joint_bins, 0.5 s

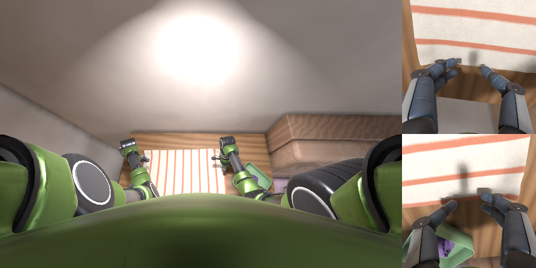R joints -14 -9 82 9 -110 13, 309 -148 843, 4 0 -100, 100 2 4, 44, tips 0 -31 145, 12 30 147, -12 30 146. L joints 33 -4 78 -20 -106 -32, 294 400 845, 5 0 -100, -100 -2 -5, 44, tips 0 31 146, 12 -30 147, -12 -30 147. Torso joints 838. Base. Head 0 66. Camera 91 1 1821, 41 0 -91, 0 -100 0

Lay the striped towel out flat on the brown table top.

126 129 110 129 139 127 88 128 128 128 128 128 128 128 128 128 132 131 108 125 140 130 89 128 128 128 128 128 128 128 128 128 128 128 128 128 128 128
